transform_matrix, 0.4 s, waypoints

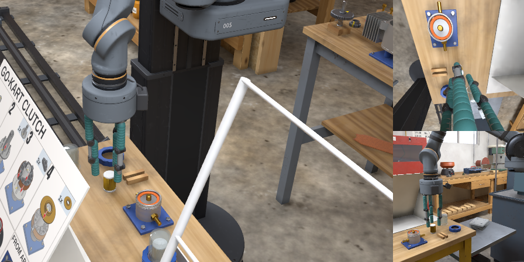R 356 -421 53, 0 0 -100, 63 -78 0, 42. Camera 1233 -810 772, -70 47 -54, 51 85 8
matrix: 0.780 0.626 -0.002 0.356 0.626 -0.780 0.004 -0.421 0.001 -0.004 -1.000 0.053; gripper: 0.042

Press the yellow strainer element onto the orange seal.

matrix: 0.780 0.625 -0.002 0.356 0.625 -0.780 0.001 -0.422 -0.001 -0.002 -1.000 0.027
